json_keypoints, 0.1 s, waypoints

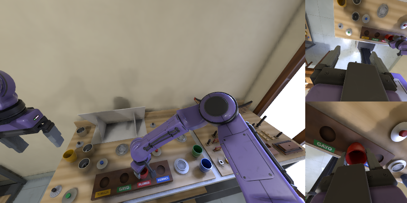R 391 -5 82, 0 0 -100, 65 -76 0, 59. L 391 301 412, 0 0 -100, 0 -100 0, 94. Base. Camera 137 -15 717, 80 -14 -58, -18 -98 0
{"right": {"points": [390.9, -4.7, 202.3, 365.1, 24.8, 82.3, 416.2, -34.8, 82.3]}, "left": {"points": [390.7, 300.8, 531.9, 390.5, 243.6, 412.0, 390.5, 357.6, 411.8]}, "base": [0.0, 0.0, 0.000]}

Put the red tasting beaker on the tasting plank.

{"right": {"points": [390.3, -4.9, 196.7, 369.6, 20.4, 76.6, 411.9, -30.2, 76.7]}, "left": {"points": [390.6, 300.6, 532.0, 390.6, 243.6, 412.0, 390.6, 357.6, 412.0]}, "base": [0.5, 0.0, -0.001]}
